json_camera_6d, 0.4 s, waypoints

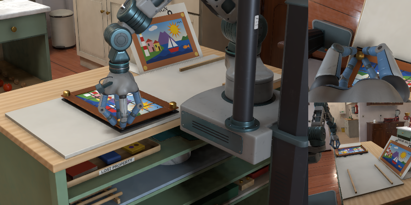R -100 52 1558, 1 92 39, -22 -37 90, 28, tips 0 -23 156, 23 0 156, 0 23 157, -23 0 157. Base. Camera 1493, -2 -92 -38
{"arm": {"position": [-0.100, 0.052, 1.558], "rotation": [-0.975, 0.098, -0.200, -0.222, -0.373, 0.901], "gripper": 0.028, "thumb": [0.000, -0.023, 0.156], "index": [0.023, 0.000, 0.156], "middle": [0.000, 0.023, 0.157], "ring": [-0.023, 0.000, 0.157]}, "base": [0.000, 0.000, 0.000]}

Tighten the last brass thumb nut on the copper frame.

{"arm": {"position": [-0.100, 0.052, 1.559], "rotation": [-0.349, 0.362, -0.865, -0.937, -0.123, 0.327], "gripper": 0.033, "thumb": [0.000, -0.026, 0.158], "index": [0.025, 0.000, 0.157], "middle": [0.000, 0.027, 0.158], "ring": [-0.026, 0.000, 0.158]}, "base": [0.000, 0.000, 0.000]}
